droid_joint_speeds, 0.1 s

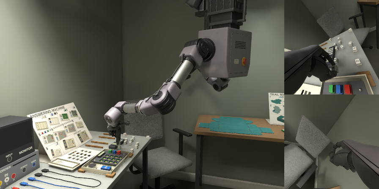R joints 34 28 98 28 -94 4, 592 -425 369, 0 0 -100, 100 0 0, 0, tips 33 78 94, 26 110 121, 5 40 64, -11 37 59, -27 36 54. L joints -8 46 88 78 -51 -52, 412 466 77, 5 -6 -100, -80 60 -7, 5, tips 14 -33 125, 22 -62 126, 5 -44 66, -12 -41 59, -27 -38 54. Torso joints 730. Base. Camera -631 1177 543, 75 -65 -14, -66 -75 -1

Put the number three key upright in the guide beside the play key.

[0.00, 0.01, 0.00, 0.01, 0.00, 0.00, 1.00, 0.000, 0.000, 0.000, 0.000, 0.000, 0.000, 0.000, 0.000, 0.000, 0.000, 0.000, 0.000, 0.000, 0.000, 0.000, 0.42, 0.22, -1.06, 0.92, -0.54, -1.21, 1.00, 0.000, 0.000, 0.000, 0.000, 0.000, 0.000, 0.000, 0.000, 0.000, 0.000, 0.000, 0.000, 0.000, 0.000, 0.000, 0.000, 0.000, 0.000, 0.00]
